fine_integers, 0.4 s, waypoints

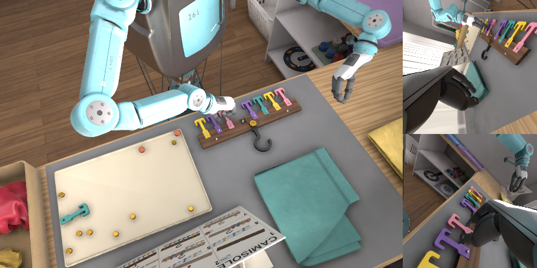R 338 -141 41, 3 4 -100, 52 85 4, 11, tips 16 28 124, 15 66 125, 6 43 74. L 634 97 147, 44 -25 -86, 34 94 -10, 10, tips 15 -34 124, 21 -59 125, 4 -59 125. Base. Camera 651 -587 880, -34 35 -87, 77 63 -5
33824,-14145,4089,8476,30071,653,1131,1568,2804,12448,1520,6551,12528,635,4318,7396,63439,9669,14663,4193,26019,-2572,999,1491,-3423,12446,2113,-5913,12513,395,-5931,12530,0,0,0

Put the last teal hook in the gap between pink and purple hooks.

31359,-27897,7782,9459,29784,652,1126,1468,2804,12448,1589,6606,12499,633,4336,7383,63436,9672,14665,4193,26020,-2565,1046,1468,-3407,12415,2117,-5934,12519,399,-5905,12498,2,1,0
